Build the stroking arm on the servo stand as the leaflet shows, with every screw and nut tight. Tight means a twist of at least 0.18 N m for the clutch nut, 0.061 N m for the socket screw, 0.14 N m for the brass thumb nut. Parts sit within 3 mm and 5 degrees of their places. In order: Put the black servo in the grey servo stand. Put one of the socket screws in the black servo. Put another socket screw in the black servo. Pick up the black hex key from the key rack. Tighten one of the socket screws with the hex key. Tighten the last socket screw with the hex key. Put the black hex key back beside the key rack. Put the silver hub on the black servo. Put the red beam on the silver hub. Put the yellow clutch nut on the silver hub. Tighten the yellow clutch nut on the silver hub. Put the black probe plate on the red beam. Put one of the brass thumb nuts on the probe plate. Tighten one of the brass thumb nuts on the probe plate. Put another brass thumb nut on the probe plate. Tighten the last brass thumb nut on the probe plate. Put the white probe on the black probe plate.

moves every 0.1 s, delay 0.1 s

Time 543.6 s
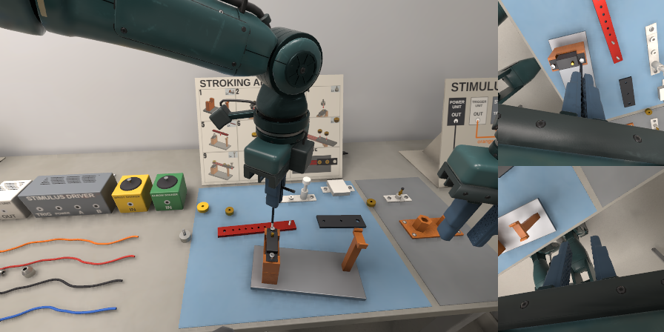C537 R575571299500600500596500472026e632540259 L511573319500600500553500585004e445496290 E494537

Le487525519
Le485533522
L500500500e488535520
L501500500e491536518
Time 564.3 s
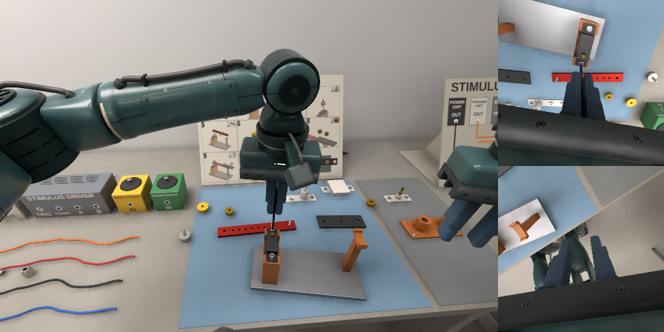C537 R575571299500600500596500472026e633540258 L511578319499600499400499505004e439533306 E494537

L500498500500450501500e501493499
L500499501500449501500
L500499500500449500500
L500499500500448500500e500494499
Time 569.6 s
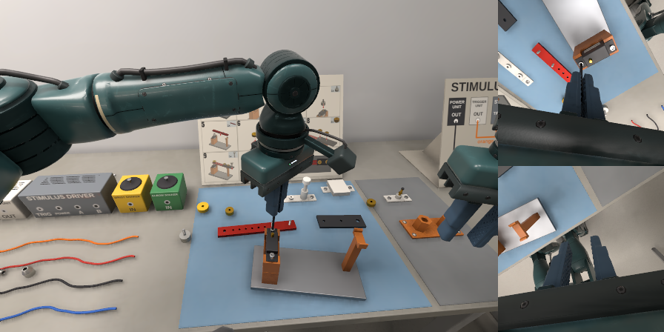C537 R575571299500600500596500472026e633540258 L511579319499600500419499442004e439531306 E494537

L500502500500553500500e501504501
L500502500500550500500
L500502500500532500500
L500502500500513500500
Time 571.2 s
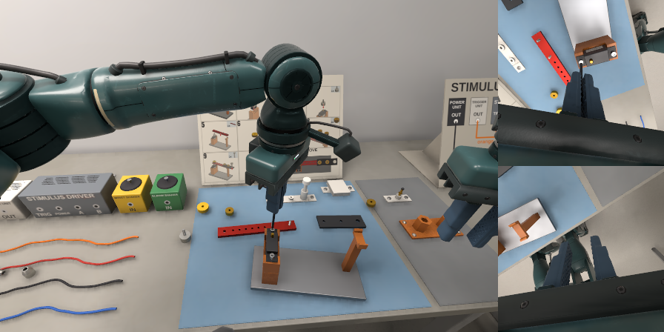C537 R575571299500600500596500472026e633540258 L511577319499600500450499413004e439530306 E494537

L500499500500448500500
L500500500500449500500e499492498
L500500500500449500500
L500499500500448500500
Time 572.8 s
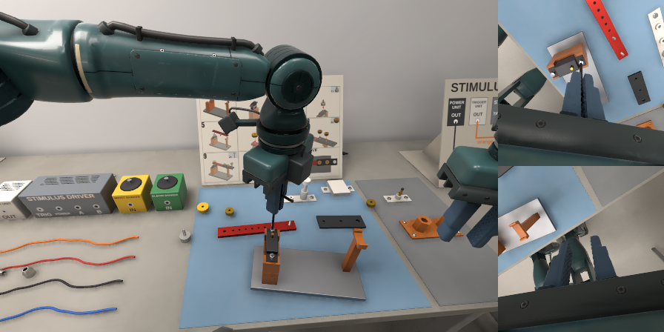C537 R575571299500600500596500472026e633540258 L512578319499600499560501580004e440515301 E494537

hold
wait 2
L500501501
L500503501
L500505500
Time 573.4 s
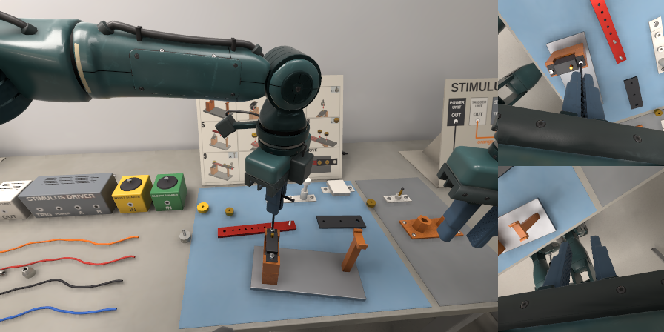C537 R575571299500600500596500472026e633540258 L511578319499600499559501581004e440516301 E494537

L500506499
hold
hold
L500504500
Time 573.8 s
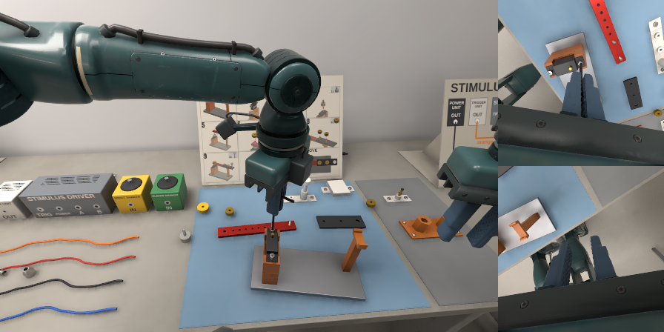C537 R575571299500600500596500472026e633540258 L512579319499600500559500581004e440516302 E494537

L500502500
L500500500
L500498500
hold
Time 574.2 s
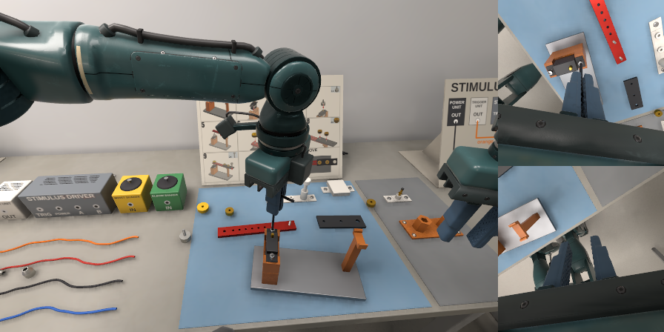C537 R575571299500600500596500472026e633540258 L511578319499600499559501581004e440516301 E494537

hold
hold
L500501500
L500502500
L500504499
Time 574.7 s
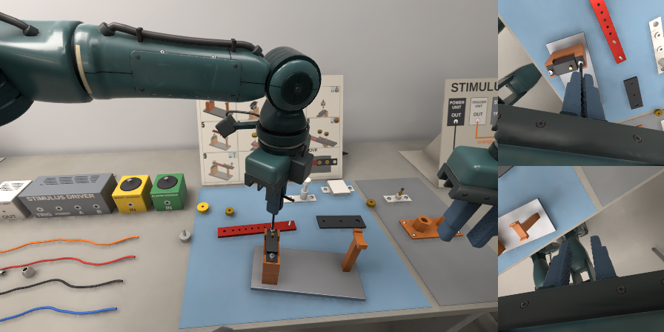C537 R575571299500600500596500472026e633540258 L511578319499600499559501581004e440516301 E494537

L500506499
Le501498499
hold
hold
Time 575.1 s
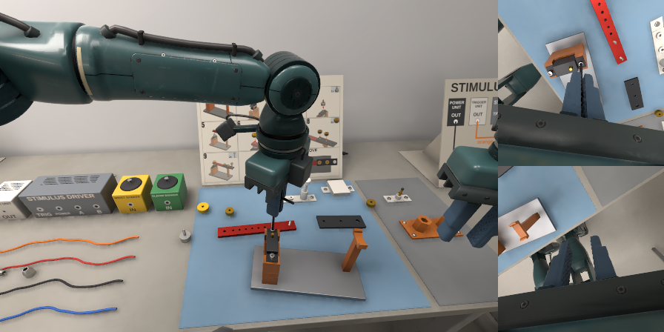C537 R575571299500600500596500472026e633540258 L511579319500600500559501581004e440515301 E494537

hold
L499503500500521501500
L499503500500542500500
L499503500499552500500
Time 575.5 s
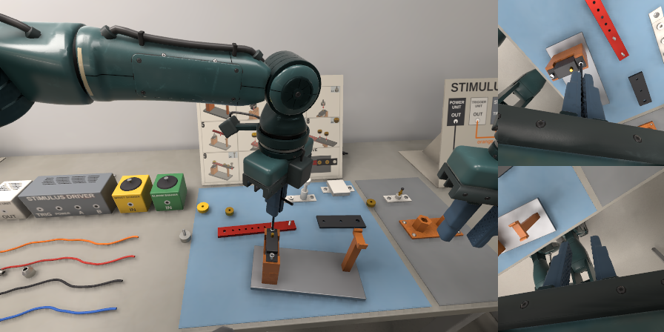C537 R575571299500600500596500472026e632540258 L511579319499600500580501560004e439517302 E494537

L499503501499553500500e499511504
L500503500500553501500
L500503500500553500500
L500503500500553500500
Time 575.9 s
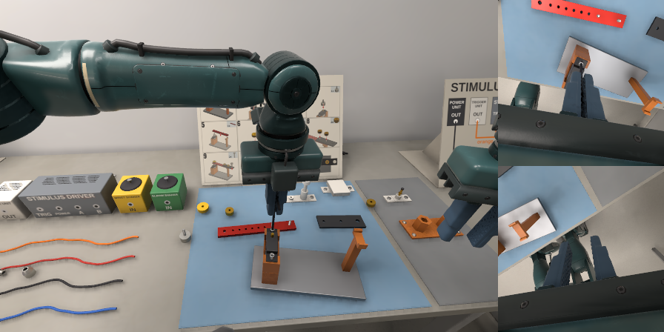C537 R575571299500600500596500472026e633540258 L511579319499600500599501488004e439522304 E494537

L499502501500553500500e499510503
L500502500500553500500
L500502501500553500500e500507502
L500502500500553500500
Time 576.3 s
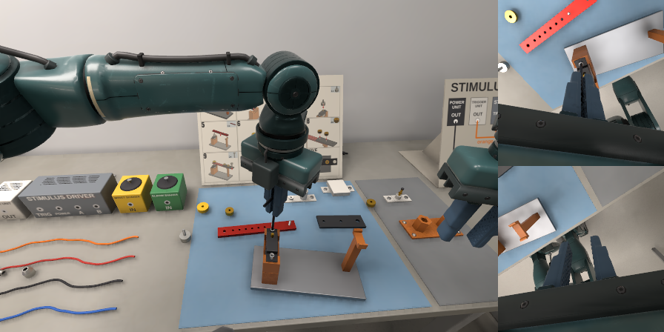C537 R575571299500600500596500472026e633540258 L511579319499600499563500422004e439525305 E494537

L500502500500553500500
L500502500500553500500
L500502500500553500500e500506501
L500502500500553500500
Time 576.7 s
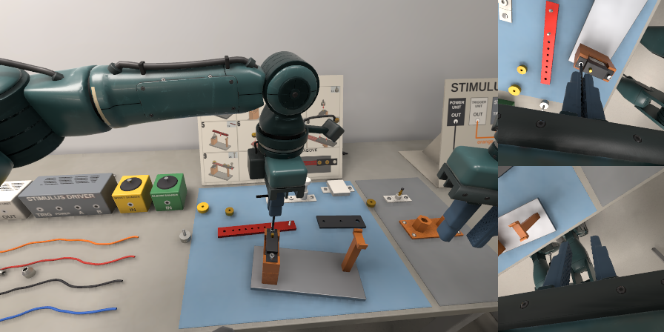C537 R575571299500600500596500472026e633540258 L511579319499600499491499400004e439528305 E494537

L500502500500553500500
L500502500500553500500
L500502500500554500500e501504501
L500502500500554500500
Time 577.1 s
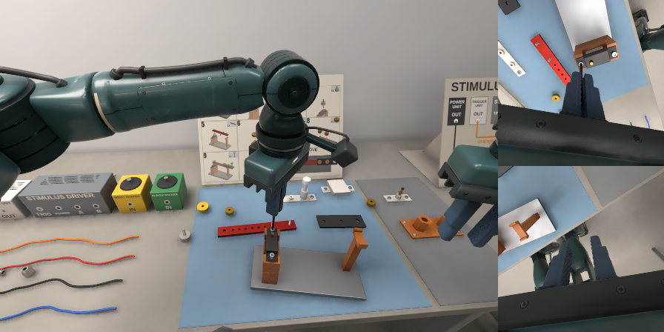C537 R575571299500600500596500472026e633540258 L511579319499600500424499435004e439531306 E494537

L500502500500553500500
L500502500500553500500
L500502500500549500500
L500502500500532500500
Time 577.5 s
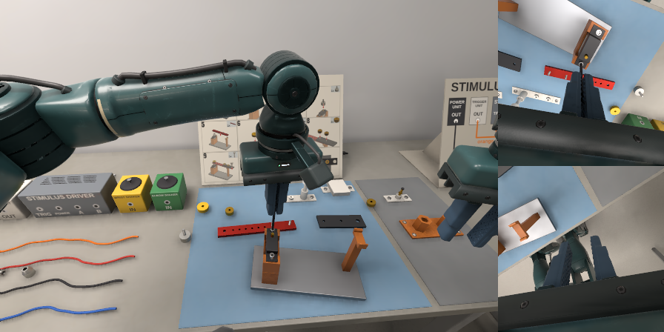C537 R575571299500600500596500472026e633540258 L511579319499600500400499504004e439534306 E494537

hold
hold
hold
L500499500500498500500e499494499
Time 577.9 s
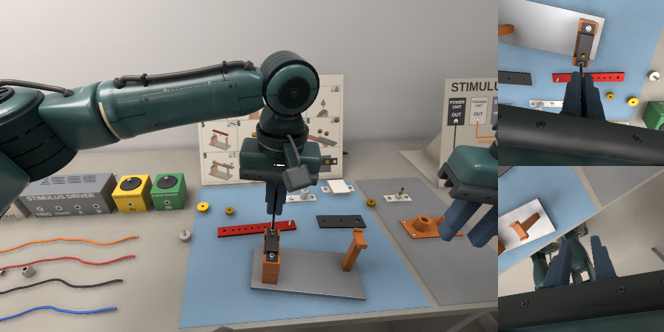C537 R575571299500600500596500472026e633540258 L511579319499600500401499515004e439534306 E494537

L500496500500492500500e500493499
L500495500500476501500e501494499
L500496500500459501500e501494499
L500498500500450500500e500494499
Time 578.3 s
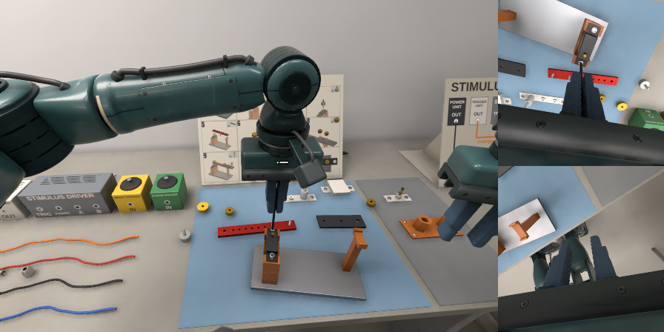C537 R575571299500600500596500472026e633540258 L511578319499600500401499490004e439532306 E494537

L500499500500448500500
L500499500500448500500
L500499500500449500500e501493499
L500499500500449500500
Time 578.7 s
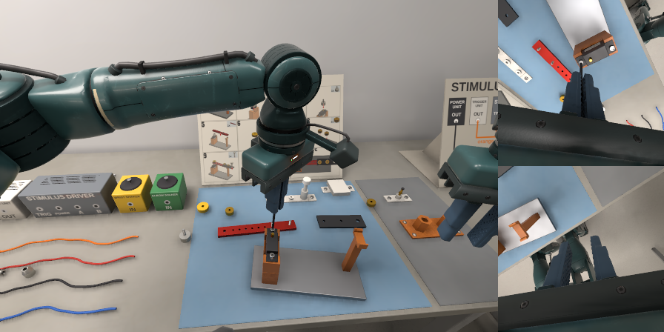C537 R575571299500600500596500472026e633540258 L511578319499600500435499424004e439530306 E494537

L500499500500448500500
L500499500500448500500e500491498
L500499500500448500500
L500499500500448500500
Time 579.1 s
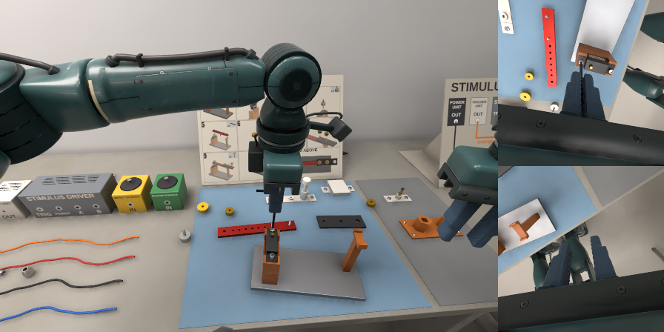C537 R575571299500600500596500472026e633540258 L511577319499600500514500401004e439526305 E494537

L500500500500448500500e501492498
L500500500500448500500
L500500500500449500500e501490497
L500501500500449500500
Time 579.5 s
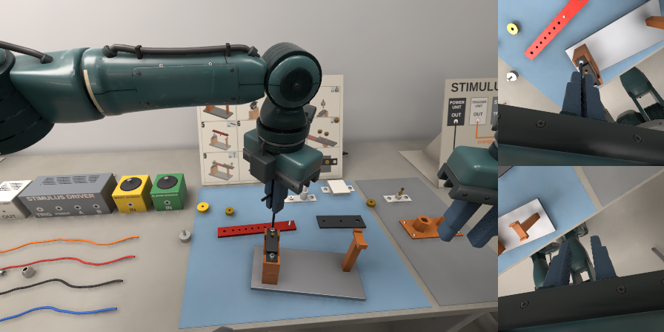C537 R575571299500600500596500472026e633540258 L511577319499600500578501438004e439522304 E494537

L500501500500448500500
L500500500500448500500e501490497
L500500500500448500500
L500500500500448500500e502488496
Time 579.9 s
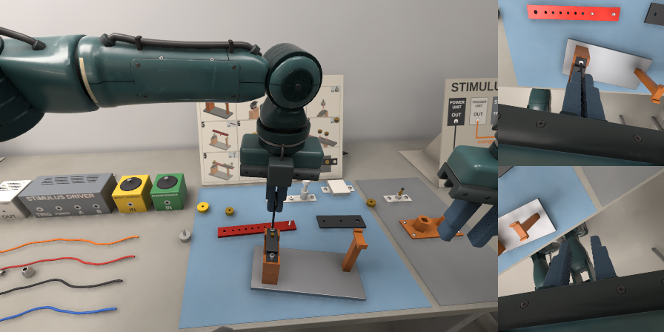C537 R575571299500600500596500472026e633540258 L511577319499600500600501509004e439519303 E494537

L500501500500448500500
L500500500500448500500
L500501500500452500500e502489495
L500501500500470500500
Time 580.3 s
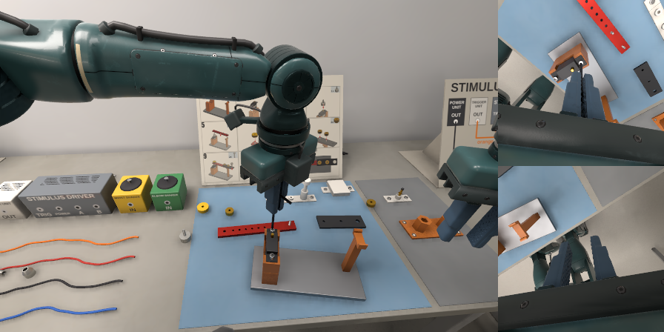C537 R575571299500600500596500472026e633540258 L512578319499600499567501574004e440514301 E494537

L500501500500489500500
L500501500500498500500
hold
hold
L500500500500500500500
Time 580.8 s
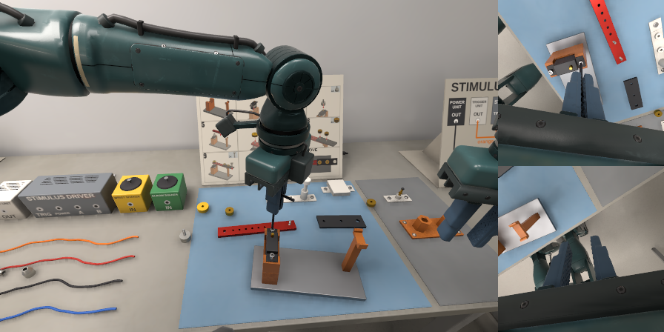C537 R575571299500600500596500472026e633540258 L511578319499600499559501581004e441513300 E494537

hold
L500501500
L500503500
L500505500
L500505500
L499505500
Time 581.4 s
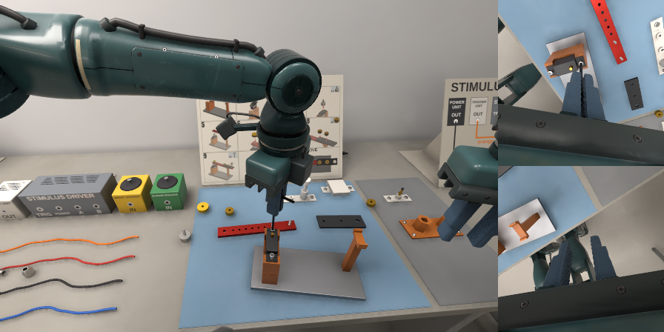C537 R575571299500600500596500472026e633540258 L512579319499600499559501581004e441514301 E494537

hold
hold
L499503500500521500500
L499503500500543500500
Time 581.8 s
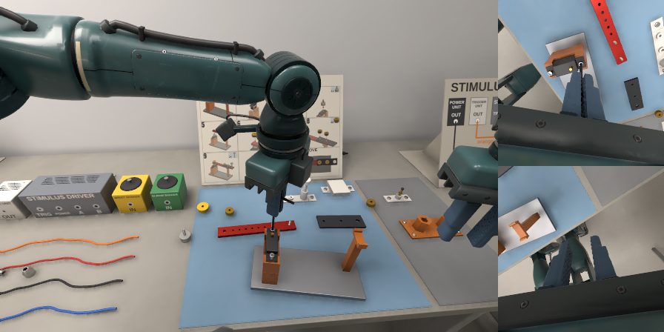C537 R575571299500600500596500472026e632540258 L511579319499600500567501574004e440515301 E494537

L499503500500552500500e498512505
L500503500499553501500
L500503500500553501500
L499503500500553500500e499512504
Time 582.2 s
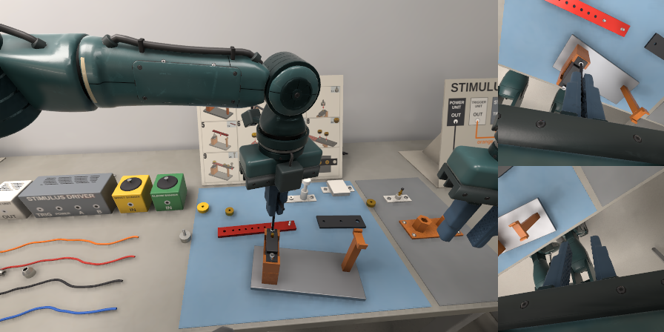C537 R575571299500600500596500472026e633540258 L512580319499600500599501517004e439518303 E494537

L499502501499553500500
L499502501499553500500e499510503
L500502500500553500500
L500502500500553500500
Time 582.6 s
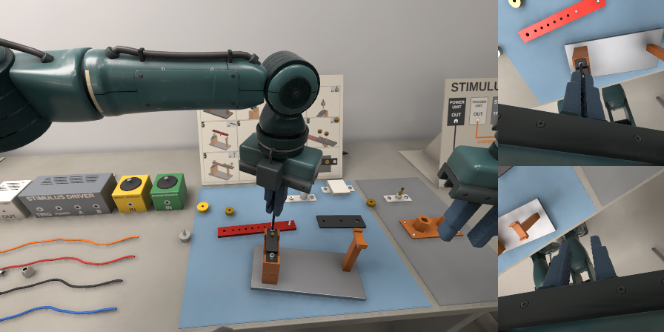C537 R575571299500600500596500472026e633540258 L511579319499600499577500436004e439524304 E494537

L500502500500554500500e500508502
L500502500500554500500
L500502500500553500500
L500502500500553500500
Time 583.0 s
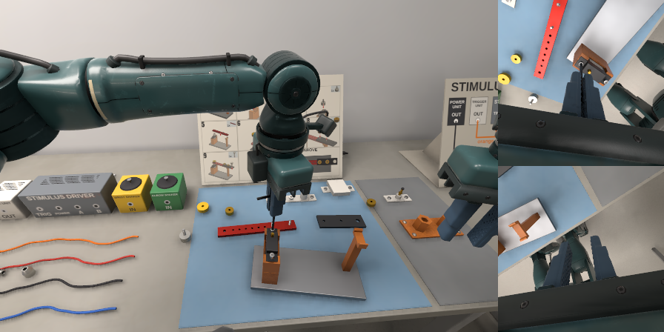C537 R575571299500600500596500472026e633540258 L511579319499600500510500401004e439527305 E494537

L500502500500553500500e501507502
L500502500500553500500
L500502500500553500500
L500502500500553500500e500506501
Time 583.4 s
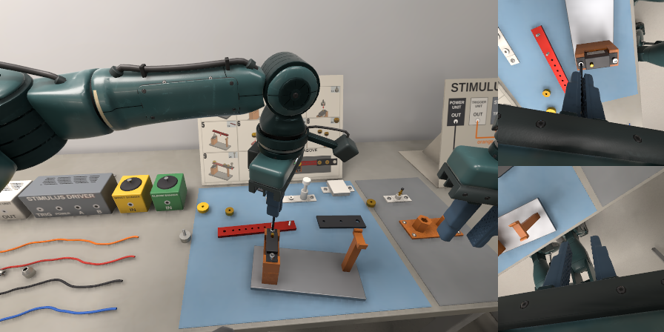C537 R575571299500600500596500472026e633540258 L511580319499600500438499421004e439530306 E494537

L500502500500553500500
L500502500500554500500
L500502500500554500500e500506501
L500502500500550500500
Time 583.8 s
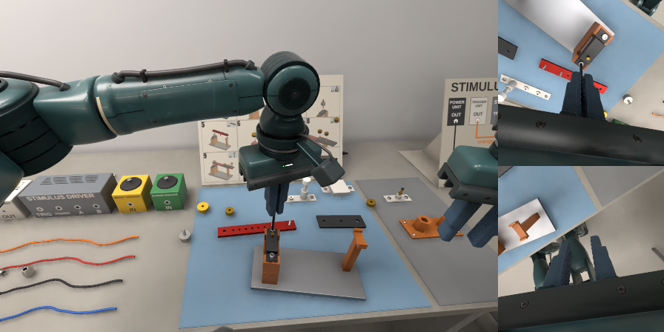C537 R575571299500600500596500472026e633540258 L511580319499600500401499487004e439532306 E494537

L500502500500531500500
L500502500500512500500
hold
hold
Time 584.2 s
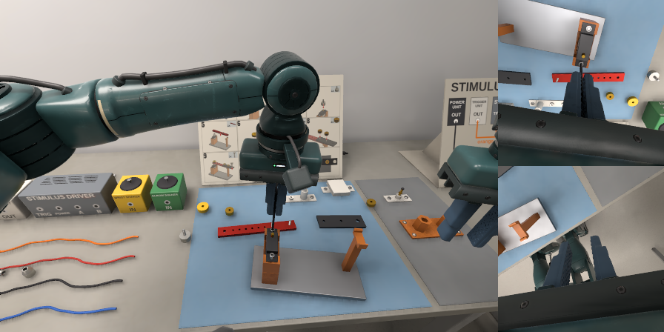C537 R575571299500600500596500472026e633540258 L511580319499600500401499514004e439533306 E494537

L500499500500498500500
L500496500499493500500
L500495500500476500500
L500496500500459501500e501493499
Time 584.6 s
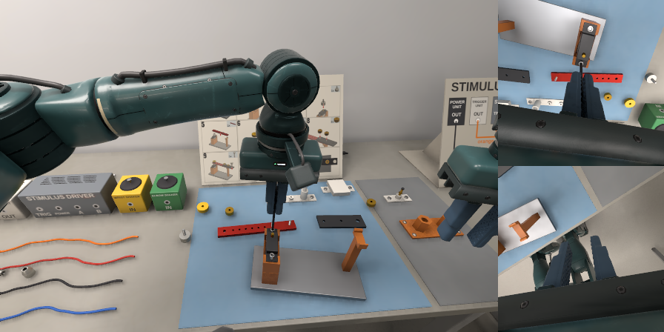C537 R575571299500600500596500472026e633540258 L511578319499600499400499498004e439533306 E494537

L500498500500450501500e499490498
L500499500500448500500
L500499500500448500500
L500499500500448500500e499492498
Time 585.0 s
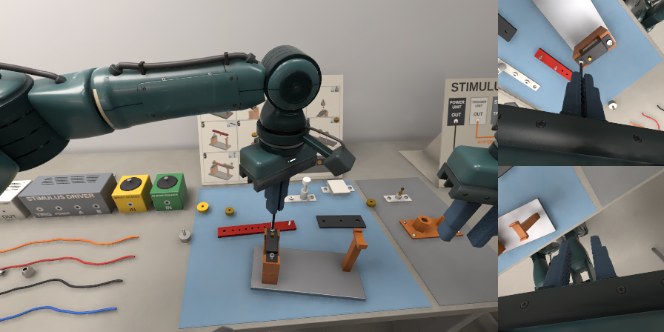C537 R575571299500600500596500472026e633540258 L511578319499600500428499431004e439530306 E494537

L500499500500448500500
L500499500500448500500
L500499500500449500500
L500500500500449500500e500491498
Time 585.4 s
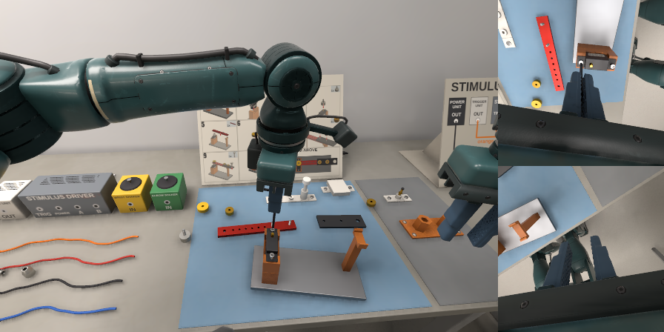C537 R575571299500600500596500472026e633540258 L511577319499600500495500400004e439526305 E494537

L500500500500448500500
L500499500500448500500
L499500500500448500500e500490497
L500500500500448500500
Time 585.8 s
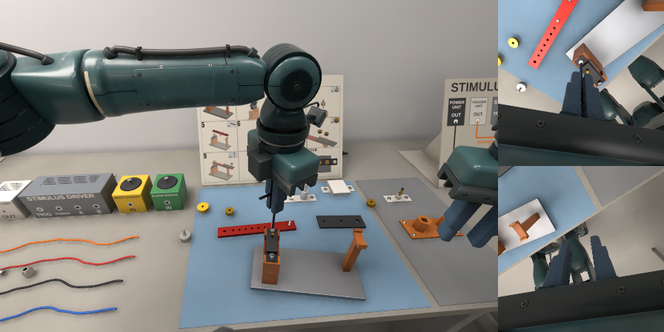C537 R575571299500600500596500472026e633540258 L511577319499600500558500418004e439524304 E494537

L500500500500448500500
L500500500500448500500e502491497
L500501500500448500500
L500500500500448500500
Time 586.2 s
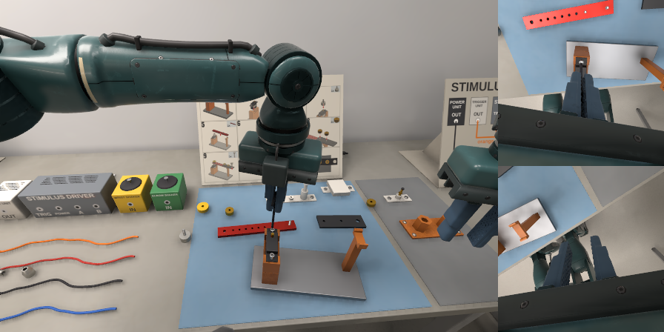C537 R575571299500600500596500472026e633540258 L511577319499600500600501491004e439518303 E494537

L500500500500449500500e502488496
L500500500500449500500
L500500500500448500500
L500501500500451500500e503489495
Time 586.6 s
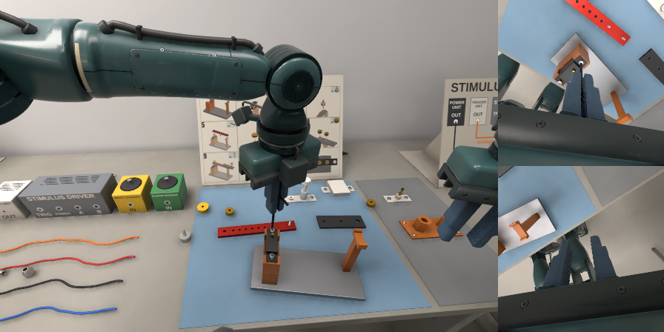C537 R575571299500600500596500472026e633540258 L511578319499600499579501562004e440514301 E494537

L500502500500469500500
hold
L500501500
L500501500500500500500
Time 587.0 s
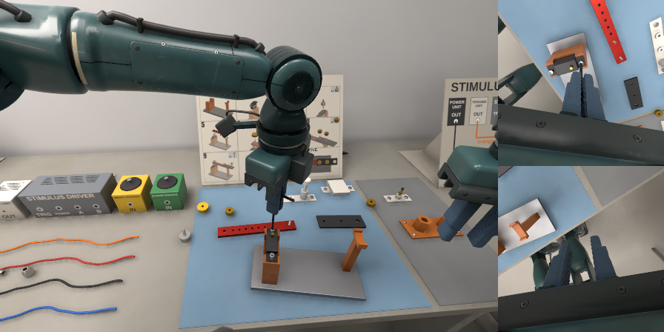C537 R575571299500600500596500472026e633540258 L511578319499600499559501581004e441512300 E494537

hold
L500500500
hold
L500501500
L500502500
L500505500
L500506500
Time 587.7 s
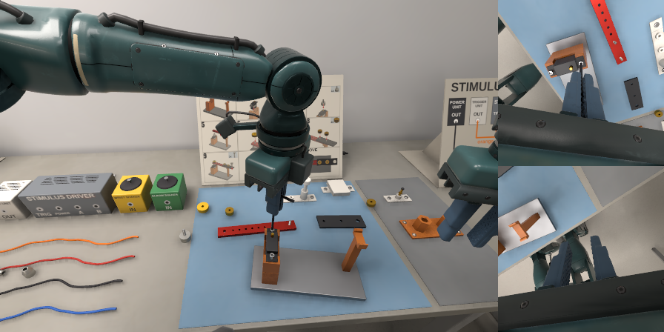C537 R575571299500600500596500472026e633540258 L511579319499600499559501581004e441512300 E494537

hold
hold
L499503500500522500500
L499503500500544500500
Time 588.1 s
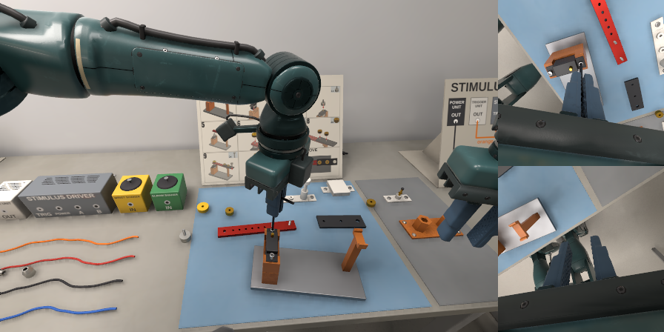C537 R575571299500600500596500472026e633540258 L512580319499600500561501579004e440514301 E494537

L499503500500553500500e498512505
L499503500499554500500
L499503500500555500500
L500503500500555500500e499511504
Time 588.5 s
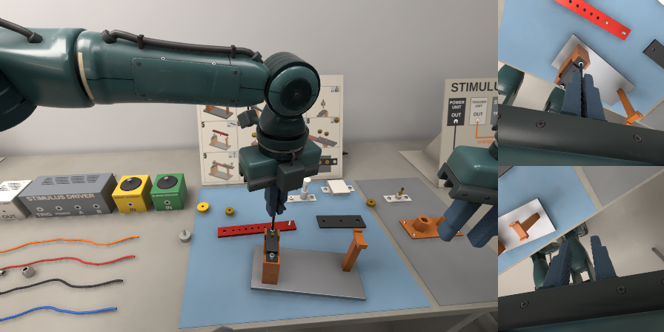C537 R575571299500600500596500472026e632540258 L511580319499600500599501514004e439519303 E494537

L500503501500555501500
L500503501500555501500
L500502501500555500500e499510503
L499502500499554500500
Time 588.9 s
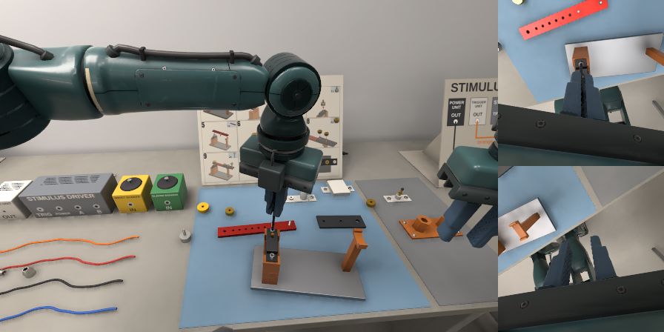C537 R575571299500600500596500472026e633540258 L511580319499600500580501439004e439523304 E494537

L500502500500554500500
L500502500500555500500e499509502
L500502500500555500500
L500502500500555500500
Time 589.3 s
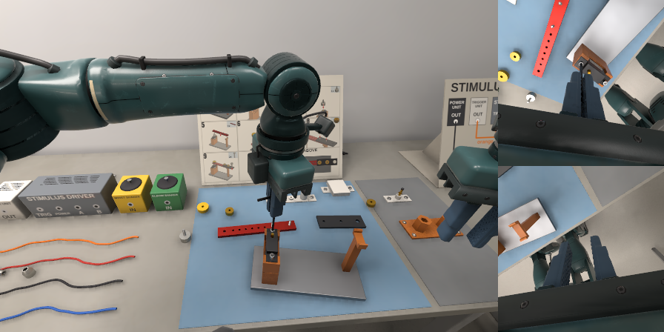C537 R575571299500600500596500472026e633540258 L511580319499600500513500401004e439527305 E494537

L500502500499555500500e501508502
L500502500499555500500
L500502500500555500500
L500502500500555500500e500506501
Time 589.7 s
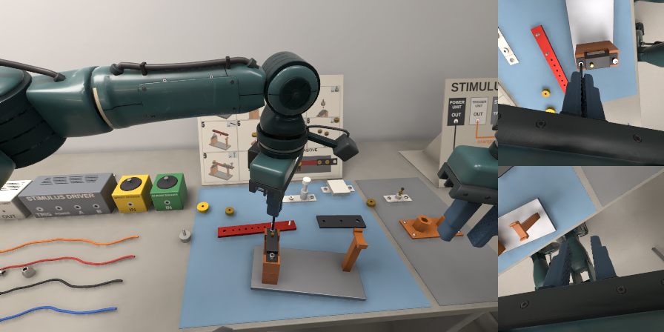C537 R575571299500600500596500472026e633540258 L511580319499600499447499415004e439529306 E494537

L500502500500555500500
L500502500500555500500
L500502500500555500500e500506501
L500502500499554500500
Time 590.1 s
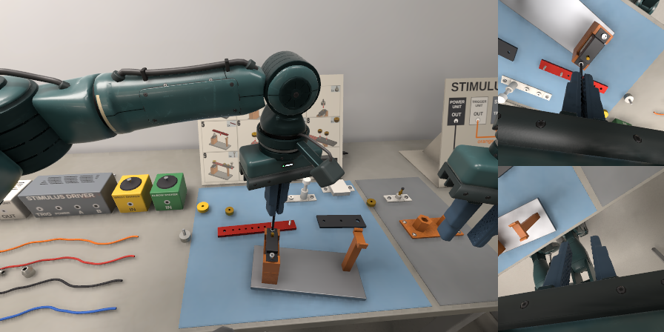C537 R575571299500600500596500472026e633540258 L511580319499600500401499489004e439532306 E494537

L500502500499554500500
L500502500500551500500e500505501
L500502500500533500500
L500502500500514500500
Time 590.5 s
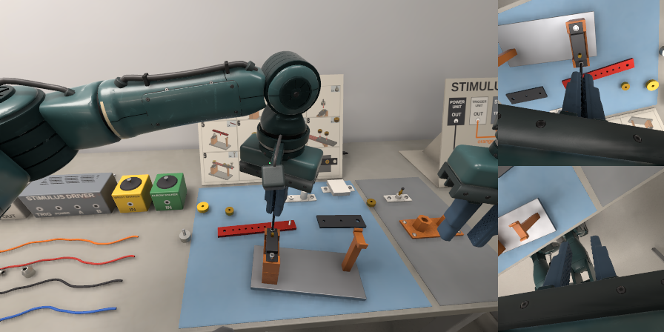C537 R575571299500600500596500472026e633540258 L512580319499600500418499558004e439534306 E494537

hold
hold
L499502500500510500500
L499502500500518500500
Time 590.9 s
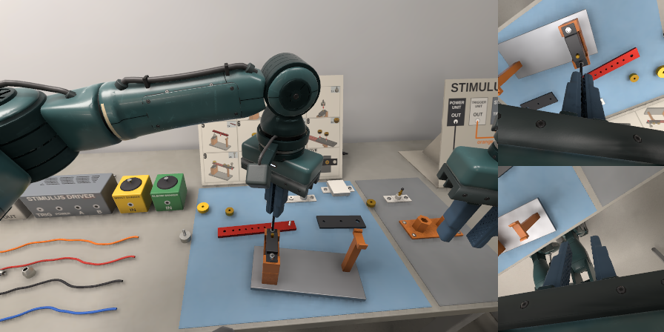C537 R575571299500600500596500472026e633540258 L512580319499600500422499563004e439535307 E494537

L500502500500515500500
hold
hold
hold
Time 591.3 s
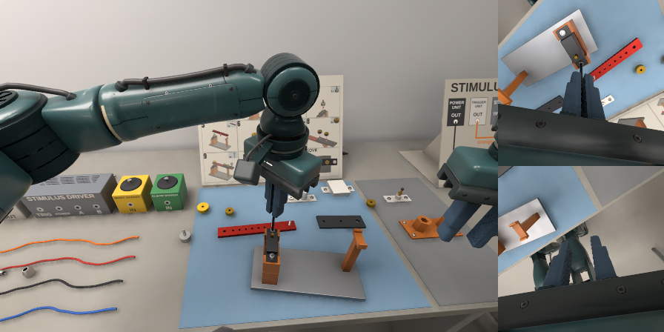C537 R575571299500600500596500472026e633540258 L512580319499600500433500574004e439535307 E494537

L499501500500490500500
L499501500500481500500
L500499500500481500500e499495499
L500498500500487501500
